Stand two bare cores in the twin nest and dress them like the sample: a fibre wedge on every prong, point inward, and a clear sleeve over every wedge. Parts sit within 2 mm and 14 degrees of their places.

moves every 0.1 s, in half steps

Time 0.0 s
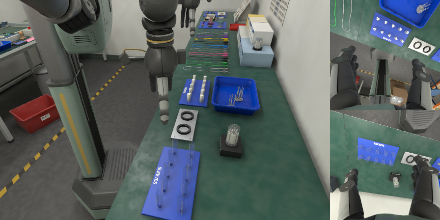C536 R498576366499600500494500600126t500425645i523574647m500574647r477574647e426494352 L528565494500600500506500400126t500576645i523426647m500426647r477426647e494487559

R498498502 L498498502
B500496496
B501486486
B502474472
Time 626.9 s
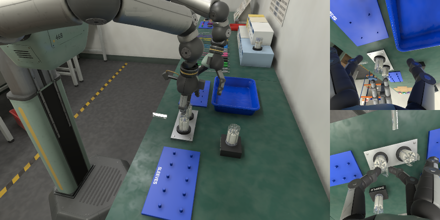C536 R518616412495599509538494592015t500482645i523596635m500515646r477594636e465515364 L544618453478593470580500440105t500562645i523398629m500439647r477398629e499528514

R496510500500492498500
hold
hold
hold
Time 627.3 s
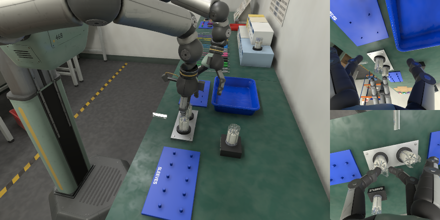C536 R518617412495600508535494594015t500482645i523596635m500515646r477594636e465516364 L544618453478593470580500440105t500562645i523398629m500439647r477398629e499528514

hold
hold
hold
Rm500498499
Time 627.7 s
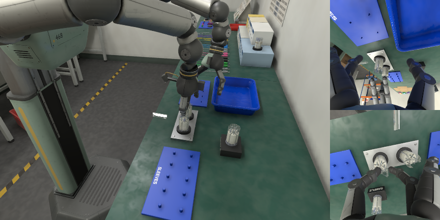C536 R518617412495600508535494593015t500482645i523596635m500515646r477594636e465516364 L544618453478593470580500440105t500562645i523398629m500439647r477398629e499528514

Rt500501500i500501499m500499500r500502499
Rt500499500i500501500m500501500r500501500
hold
Rt500499500i500501499m500501500
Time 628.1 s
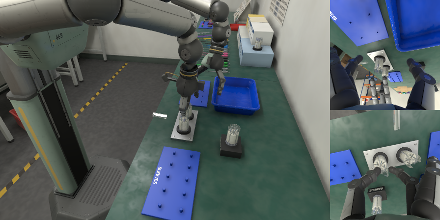C536 R518617412495600508535494593016t500482645i523595636m500516647r477594636e465516364 L544618453478593470580500440105t500562645i523398629m500439647r477398629e499528514

Rt500499500i500500501m500501500
Rt500498500i500498502m500502500
Rt500497500i500502499m500504500r500503498
Ri500504496r500506495
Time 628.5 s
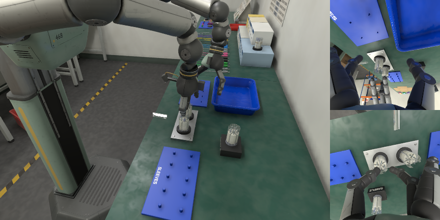C536 R518617412495600508535494593021t500479645i523595635m500518647r477595636e465516364 L544618453478593470580500440105t500562645i523398629m500439647r477398629e499528514

Ri500505496
Rr500506495
Rt500499500i500507494r500505496
Ri500504496
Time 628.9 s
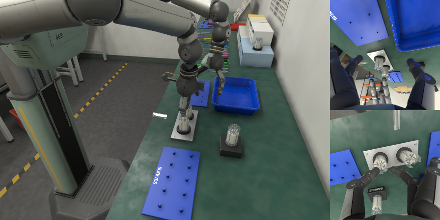C536 R518617412495600508535494593024t500478645i523600632m500520647r477601631e465516364 L544618453478593470580500440105t500562645i523398629m500439647r477398629e499528514

Ri500503497
hold
Rr500501499
R498496498
R498492498
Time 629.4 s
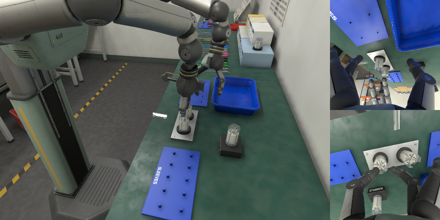C536 R518617412495600508535494593024t500478645i523602629m500520647r477602630e465516364 L544618453478593470580500440105t500562645i523398629m500439647r477398629e499528514

R498486498
R498480498
R498478498
R498478498
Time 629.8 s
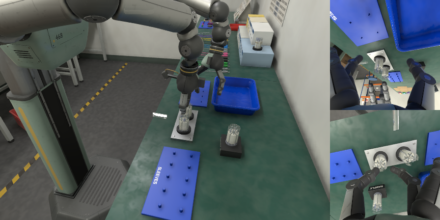C536 R518613412495600508535494593024t500478645i523602629m500520647r477601630e465514364 L544618453478593470580500440105t500562645i523398629m500439647r477398629e499528514

R498484498
R498490500
R498496500
hold
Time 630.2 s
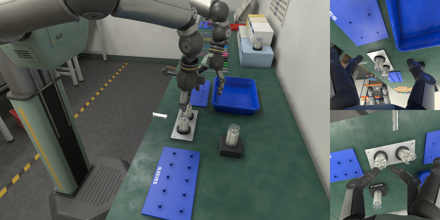C536 R518611412495600508535494593024t500478645i523602629m500520647r477601630e464513364 L544618453478593470580500440105t500562645i523398629m500439647r477398629e499528514

hold
R492498502500492500500t500498500m500502500
R486498506500484498500t500495500m500506500
R480498513500474496500t500491500m500509500
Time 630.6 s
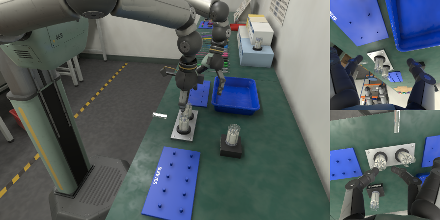C536 R516611413495600508527494596030t500475645i523602629m500523647r477601630e464512364 L544618453478593470580500440105t500562645i523398629m500439647r477398629e499528514

R477498519502468496500t500489500m500511500
R475496521502466496500t500488500m500512500
R475496521502466496500t500488500m500512500e500486508
R477498521500466496500t500487500m500512500
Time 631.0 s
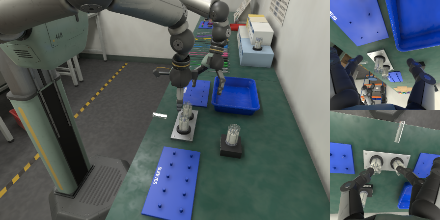C536 R512611418496600508501492600056t500463645i523602629m500537647r477601630e464509364 L544617453478593470580500440105t500562645i523398629m500439647r477398629e499528514

R477500521500466496500t500487500m500512500
R477502519502466496500t500490500m500509500
R479502517502466496500
R477502517502466496500
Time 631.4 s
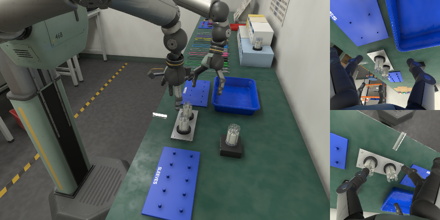C536 R507612422498600508475492597077t500452645i523602629m500547647r477601630e463507365 L544618453478593470580500440105t500562645i523398629m500439647r477398629e499528514

R475504517502466496500t500498500
R477504519500464494500
R479504517500466494500
R477506519502466496500e500492512
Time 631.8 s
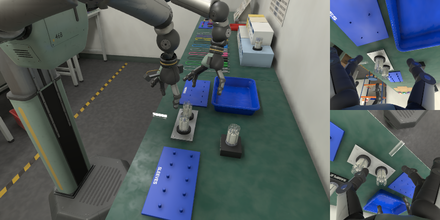C536 R502613426499600508451493587078t500451645i523602629m500547647r477601630e463506366 L544618453478593470580500440105t500562645i523398629m500439647r477398629e499528514

R477506517502466496500
R479508515500466496500
R481510515500466496500
R481512515502466496500
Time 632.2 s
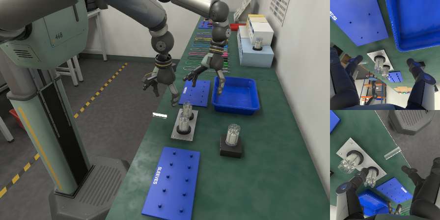C536 R498615430500600508429494571078t500451645i523602629m500547647r477601630e463504368 L544617453478593470580500440105t500562645i523398629m500439647r477398629e499528514

R479512515502466496500
R479514515502466494500
R481514517502466494500
R482520513500468496500
